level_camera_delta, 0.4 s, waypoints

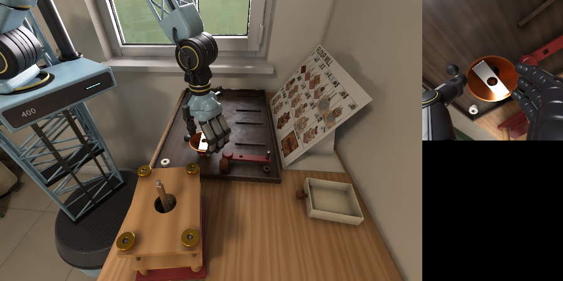R -35 443 512, 1 100 -1, 70 -2 -72, 97, tips 0 -61 175, 30 50 178, 0 59 178, -30 50 178. Camera 1364, -2 66 75, 100 3 0

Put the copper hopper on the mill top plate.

R500447499500500500485t500519499i500489499m500489500r500491499
